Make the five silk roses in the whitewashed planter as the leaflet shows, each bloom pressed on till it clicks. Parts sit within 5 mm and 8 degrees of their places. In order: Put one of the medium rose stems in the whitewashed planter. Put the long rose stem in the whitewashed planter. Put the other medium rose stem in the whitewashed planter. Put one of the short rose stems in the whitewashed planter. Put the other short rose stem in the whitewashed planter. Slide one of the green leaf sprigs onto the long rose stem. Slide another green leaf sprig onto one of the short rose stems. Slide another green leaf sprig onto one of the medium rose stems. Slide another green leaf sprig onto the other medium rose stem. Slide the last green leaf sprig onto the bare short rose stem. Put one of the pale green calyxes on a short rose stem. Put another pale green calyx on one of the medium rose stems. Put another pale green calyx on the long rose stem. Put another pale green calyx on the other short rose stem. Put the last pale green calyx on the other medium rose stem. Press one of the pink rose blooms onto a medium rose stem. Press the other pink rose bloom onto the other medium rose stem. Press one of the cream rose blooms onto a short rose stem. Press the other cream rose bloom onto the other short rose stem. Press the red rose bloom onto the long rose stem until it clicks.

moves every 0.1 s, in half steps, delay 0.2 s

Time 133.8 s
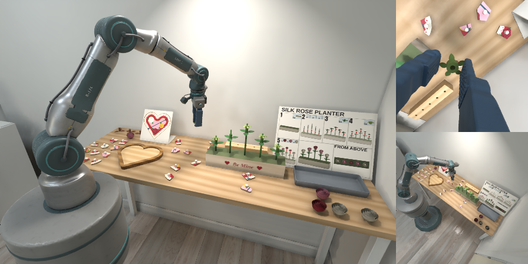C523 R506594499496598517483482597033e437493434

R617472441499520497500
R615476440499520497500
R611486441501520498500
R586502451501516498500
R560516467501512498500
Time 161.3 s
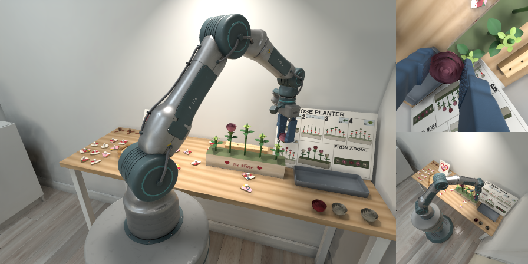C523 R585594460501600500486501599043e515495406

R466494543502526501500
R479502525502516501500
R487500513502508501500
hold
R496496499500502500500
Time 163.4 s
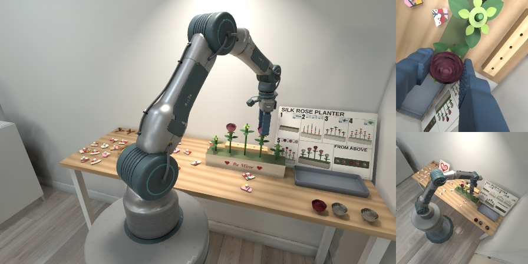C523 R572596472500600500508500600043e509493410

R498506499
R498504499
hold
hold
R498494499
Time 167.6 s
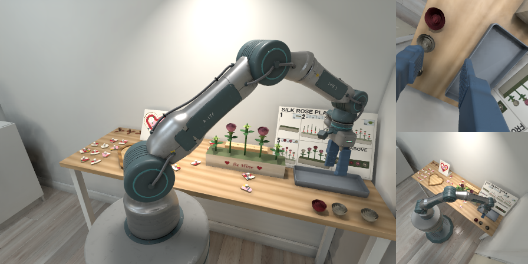C523 R629614413499600499507501600057e542513390

R574556419
R569558422
R552552440501500498500
R534542461
R517524482
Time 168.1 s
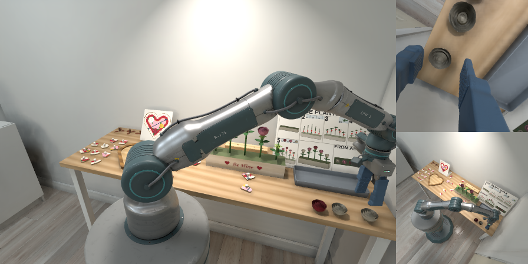C523 R646629395499600500507500600057e556533382

R506510494
hold
hold
hold
R493522502
R488546504
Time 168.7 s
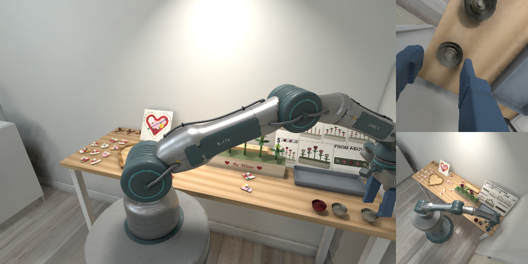C523 R648631393500600500507500600057e558537381

R488558504
R496546501501500498491
R497526497
R498506493
R497496495
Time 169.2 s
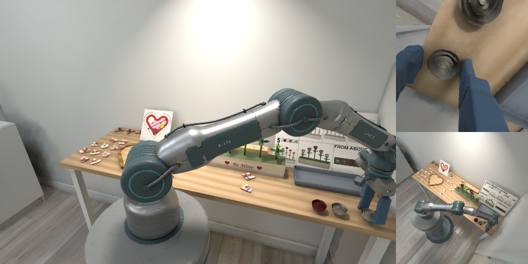C523 R647643394500600500507500600049e559541381

hold
R498498499500500500460
R498496499500500500460
R498496499500500500490
R496496499500500500490
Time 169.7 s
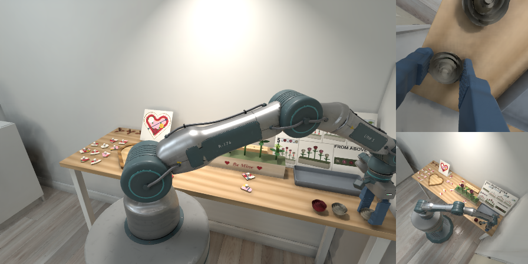C523 R647643394500600500507500600042e560541381

R496498499500500500490
hold
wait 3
R490468511
R481440525
R464420551
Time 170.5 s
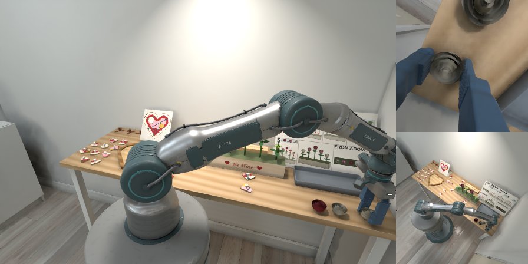C523 R647643394500600500507500600042e559540381

R449426569
R440432583
R437438586
R434440588
R432442589
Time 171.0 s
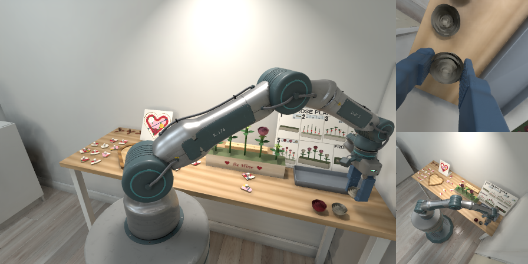C523 R634624412501600500507500600042e549522389

R429444590
R429448592
R432448593
R434450594
R431452591
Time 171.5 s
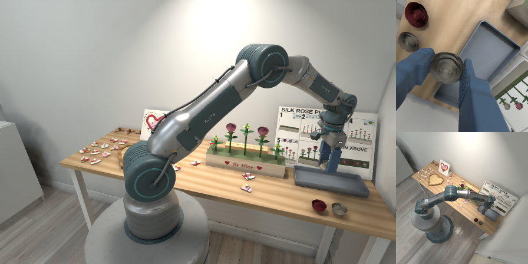C523 R618611435501600500507500600042e536510399

R428454588
R426462587
R429470586
R442488571
R460502550
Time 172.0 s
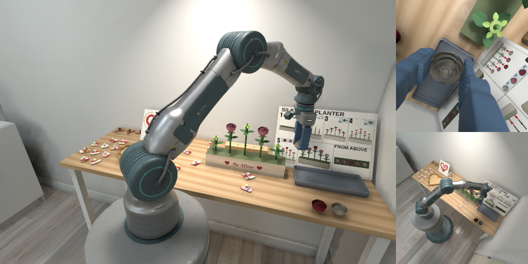C523 R602602455500600500507500600042e525504408

R479506525
R490502511
hold
R496498501
hold
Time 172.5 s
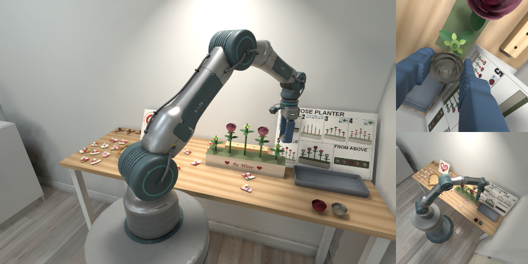C523 R595602465500600500507500600042e523504411

hold
hold
R481496500
R464498500
R464498500
R477502500
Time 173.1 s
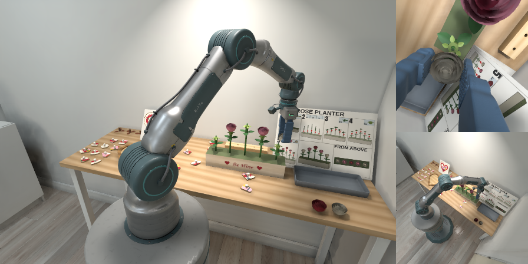C523 R591602465500600500507500600042e521502411

R490512499
R494518498
R497512497
R498502499
hold
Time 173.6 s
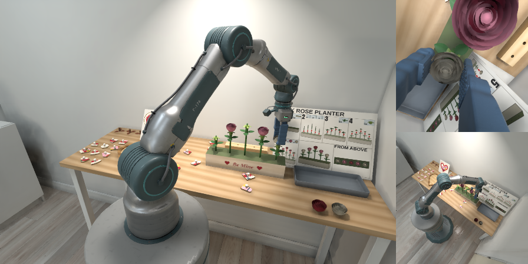C523 R589606466500600500507500600042e520502412

hold
hold
R497500497
R496504499
R498506499
R498504499
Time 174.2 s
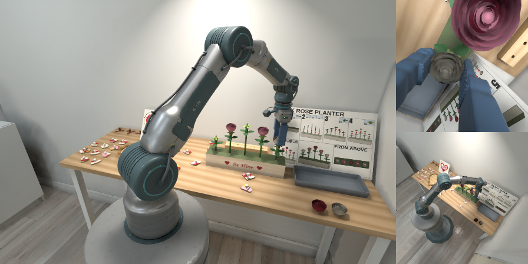C523 R589606466500600500507500600042e520502412

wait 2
R497494497
R496486499
R496480499
R496478499
R498484499
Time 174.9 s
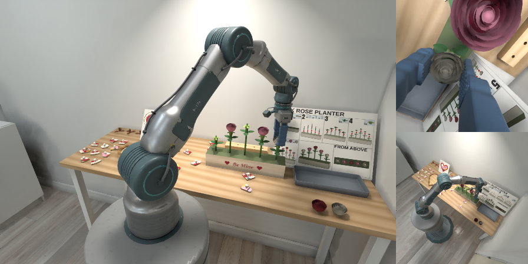C523 R589605466500600500507500600042e520501411

hold
hold
hold
R496508499496500501500
R496518499494500500514
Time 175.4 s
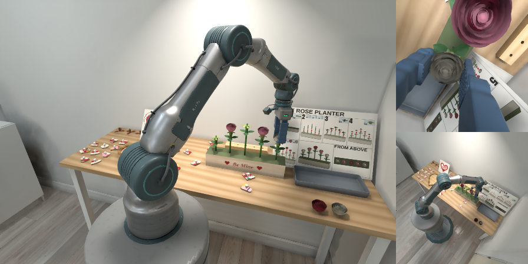C523 R589603466500600500507500600042e520501411

R496518499494500500503
R497508497496500501514
hold
hold
hold
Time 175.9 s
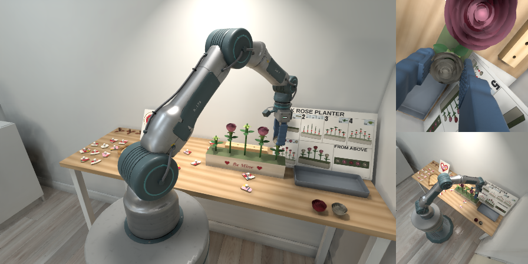C523 R589606466500600497507503600042e521503413

hold
hold
hold
hold
R497476503
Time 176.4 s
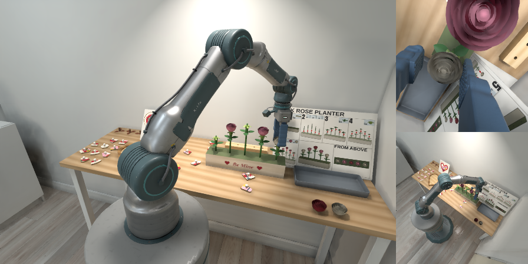C523 R589606466499600496507504600056e521503413

R497450508
R498422506
R499414496
R520438460503506499500
R541478423503512499500
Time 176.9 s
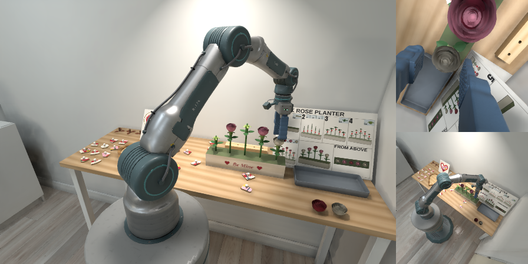C523 R589594467500600496507504600056e519500412

R558520397502514501500
R560546392502512501500
R559562393500512500500
R557566395501510498500
R558566397501510498500
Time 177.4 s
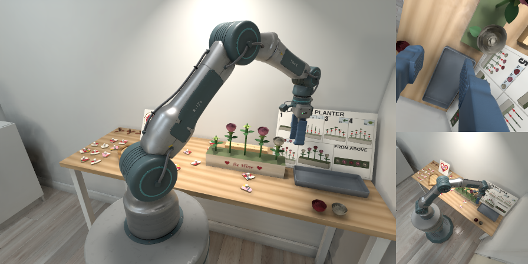C523 R602599444499600499518502598056e525500401

R556566397501510498500
R554566398501512498500
R550568397501510498500
R551568399501510498500
R549566405501510498500
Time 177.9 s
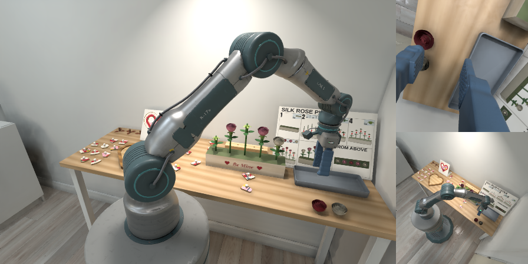C523 R617617418499600500526500596056e537507392

R540560427499510497500
R527548450499506497500
R513528473
R506512487501502498500
R501500496
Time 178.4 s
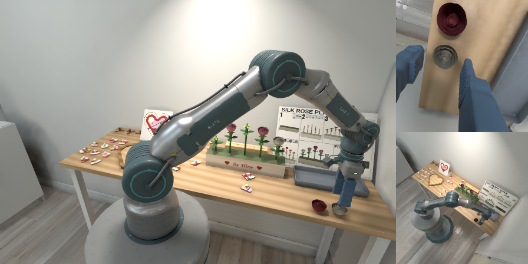C523 R627631402499600500532500595056e547517385

hold
hold
R497524497
R497548497
R497560497
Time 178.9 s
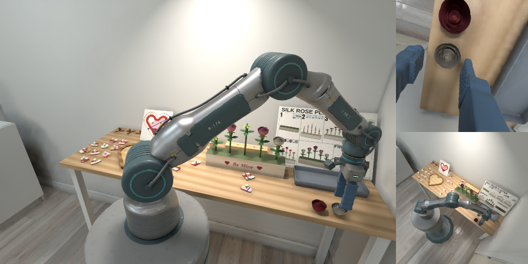C523 R627633401500600501533499594056e547518384

R499546497500500500492
R497526495
hold
R497496495
hold
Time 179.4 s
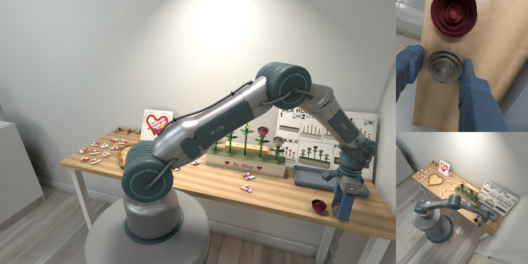C523 R627643400500600500533500594048e551523385

hold
R498498499500500500460
R498498499500500500460
R498496499500500500490
R498496499500500500490
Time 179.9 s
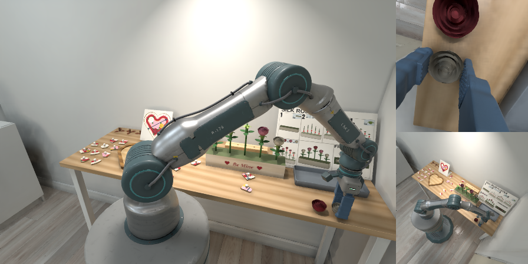C523 R627643400500600500533500594044e551523385

R498496499500500500490
hold
hold
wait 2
R498490499
R496476499
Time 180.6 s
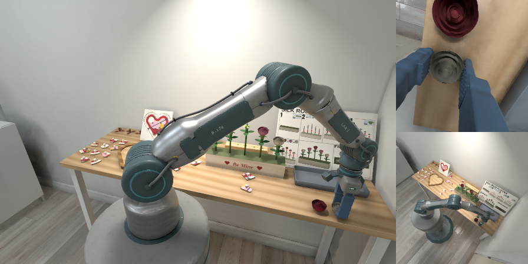C523 R627643400500600500533500594043e551523385

R493446502
R487418508
R465396522
R444390536
R424398550
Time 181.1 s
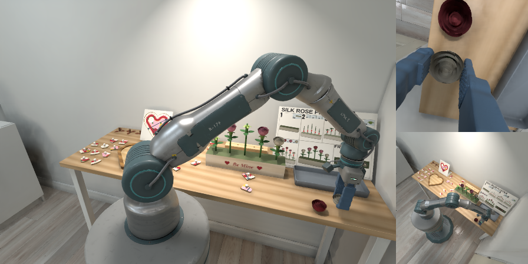C523 R623626403500600500533499594043e545514385

R413416557
R404434565
R401442568
R396450570
R394452570
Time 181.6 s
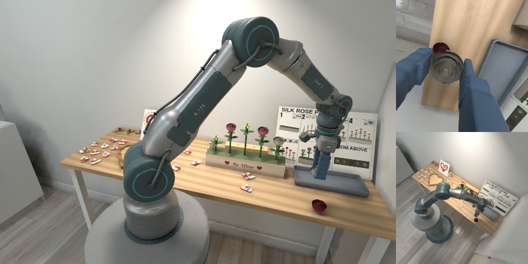C523 R603609417501600500533500594043e525495389

R391454571
R391454571
R388460568
R388462568
R390460568
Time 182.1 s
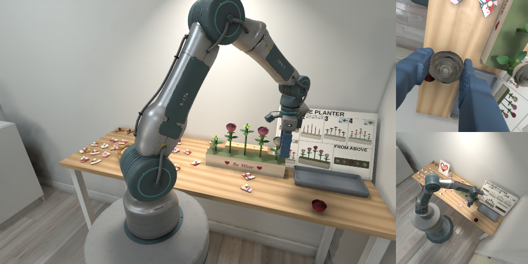C523 R576598435501600500533500594043e506484392

R396458570
R396456570
R396456570
R397460573
R402466577
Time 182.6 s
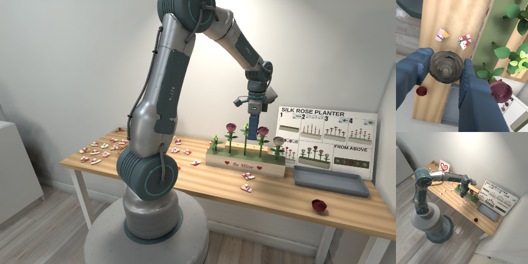C523 R550587452501600500533500594043e490479393

R407474587
R412482597
R425502608
R442522614
R467546616
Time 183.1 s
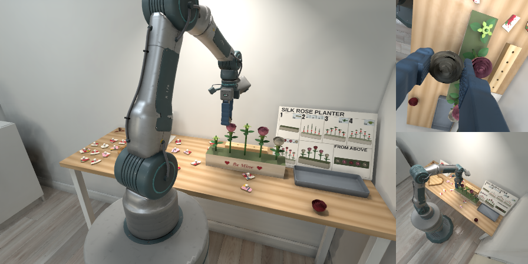C523 R527583477500600499533500594043e483479400

R486558609
R501556585
R504544556
R503524528
R501514509
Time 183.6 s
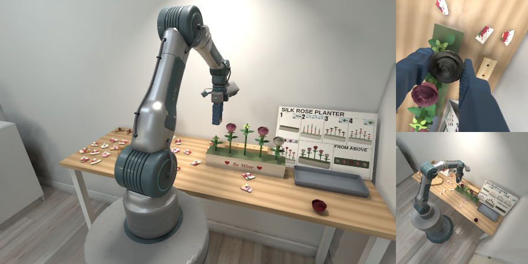C523 R524594498500600499533501594043e488490419

R507512479
R512518451
R514520439
R510518444
R506512464
